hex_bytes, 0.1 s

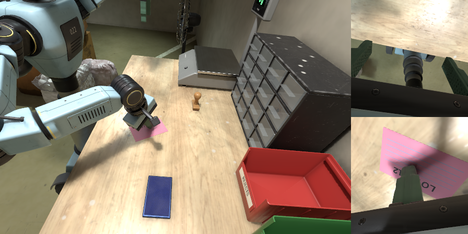R -55 469 453, 24 92 30, -48 38 -79, 0. L -109 197 846, -1 100 -1, -3 -1 -100, 110. Camera 484, 6 68 73, 100 -9 0

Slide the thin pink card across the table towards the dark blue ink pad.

81C8897CC800800800FFF800800800800800800000
